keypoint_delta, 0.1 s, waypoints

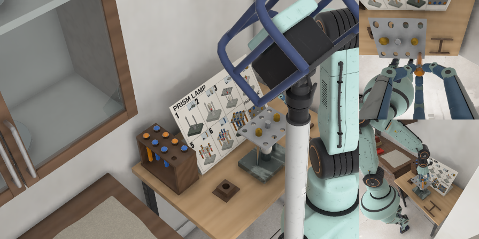R 289 1161 1256, 0 100 0, 97 0 24, 18, tips 0 -16 146, 15 8 146, -16 9 146. Base. Camera 2231, -6 70 72, 100 9 0

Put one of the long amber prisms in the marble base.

R499549500514500504485501498t499513494i485491491m517490490 B500500500
